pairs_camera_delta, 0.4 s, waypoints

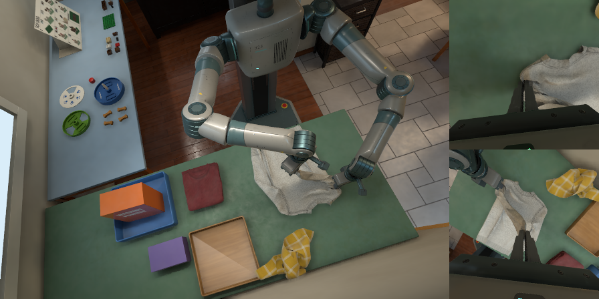R 277 79 981, 16 37 91, -72 68 -15, 5. L 539 172 1182, 5 41 91, -96 29 -7, 5. Base. Camera 1244, -16 -37 -91

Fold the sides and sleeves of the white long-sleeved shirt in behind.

R: position x=+1 y=+0 z=+0 grip=+1 | L: position x=-2 y=+1 z=+2 rotation rx=+0.2 ry=+0.2 rz=+0.2 grip=+2 | base forward=+0 left=+0 turn_left=+0.0
